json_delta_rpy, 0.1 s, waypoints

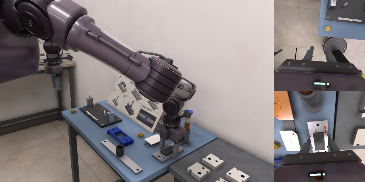R 421 -450 14, 0 0 -100, -39 -92 0, 57. L 466 190 152, 0 0 -100, -41 -91 0, 40. Base. Camera -319 -656 565, 84 41 -36, 45 -89 4

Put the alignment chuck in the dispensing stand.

{"right": {"position": {"x": 0.0, "y": 0.4, "z": 3.8}, "rotation": {"roll": -0.3, "pitch": -0.7, "yaw": -0.1}, "grip": 0.43}, "left": {"position": {"x": 0.3, "y": -0.1, "z": -0.1}}, "base": {"forward": 0.0, "left": -0.1, "turn_left": 0.0}}
